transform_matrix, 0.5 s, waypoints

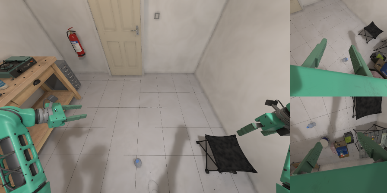R 436 -495 845, 0 0 -100, 0 -100 0, 104. L 556 342 836, 53 -57 -62, -76 -65 -5, 64. Base. Head 0 50. Camera 277 0 1292, 64 0 -77, 0 -100 0
right matrix: 1.000 0.000 0.000 0.436 0.000 -1.000 0.000 -0.495 0.000 0.000 -1.000 0.845; gripper: 0.104
left matrix: 0.377 -0.756 0.535 0.556 -0.499 -0.653 -0.571 0.342 0.780 -0.051 -0.623 0.836; gripper: 0.064
base: 0.000 0.000 0.000
head: 0.002 0.871

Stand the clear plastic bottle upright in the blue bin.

left matrix: 0.418 -0.747 0.517 0.494 -0.506 -0.665 -0.550 0.266 0.755 -0.031 -0.656 0.662
head: 0.003 0.872
